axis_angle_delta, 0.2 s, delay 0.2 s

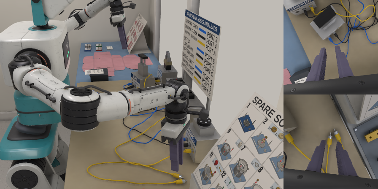R 500 -373 900, 6 -5 -100, -60 -80 0, 27. L 405 349 1099, 18 -5 -98, -24 -97 0, 23. Base. Camera 270 -1067 1497, 14 89 -43, 99 -15 1

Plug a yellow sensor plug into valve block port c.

right position: 0.0 0.2 -0.6; rotation: -0.89 -0.42 0.17 0.2
left position: 0.0 0.0 0.0
base: 0.0 0.0 0.0
